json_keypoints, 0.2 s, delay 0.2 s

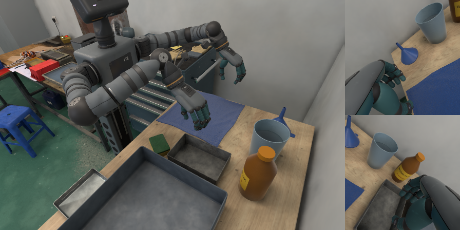R 512 -72 198, -1 0 -100, 100 -1 -1, 45, tips 15 18 124, 21 77 125, 4 79 125, -12 77 122, -27 80 109. L 505 259 178, 0 0 -100, -100 1 0, 45, tips 15 -18 124, 21 -77 125, 4 -78 125, -12 -77 122, -27 -80 109. Camera 741 -482 628, -46 60 -65, 82 57 -6
{"right": {"points": [512.5, -71.9, 318.4, 479.0, -72.0, 198.7, 544.4, -72.6, 198.2], "thumb": [15.1, 17.7, 124.0], "index": [20.9, 77.4, 125.0], "middle": [4.0, 78.7, 124.8], "ring": [-12.4, 77.2, 121.7], "little": [-27.5, 79.8, 109.2]}, "left": {"points": [505.1, 259.4, 298.5, 472.1, 259.5, 178.6, 537.3, 258.7, 178.4], "thumb": [15.2, -17.7, 124.0], "index": [20.9, -77.4, 125.0], "middle": [4.1, -78.3, 124.8], "ring": [-12.4, -77.1, 121.6], "little": [-27.4, -79.8, 109.2]}}

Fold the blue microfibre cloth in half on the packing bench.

{"right": {"points": [530.2, 7.8, 260.6, 505.1, 7.9, 140.7, 554.4, 7.5, 140.5], "thumb": [15.1, 19.6, 124.1], "index": [20.9, 73.8, 125.3], "middle": [4.1, 74.6, 125.1], "ring": [-12.5, 75.0, 121.7], "little": [-27.3, 76.9, 109.2]}, "left": {"points": [529.6, 282.5, 250.3, 505.0, 282.6, 130.3, 554.2, 282.1, 130.3], "thumb": [15.2, -19.6, 124.1], "index": [20.9, -73.9, 125.3], "middle": [4.1, -74.4, 125.1], "ring": [-12.4, -74.9, 121.6], "little": [-27.3, -76.9, 109.2]}}
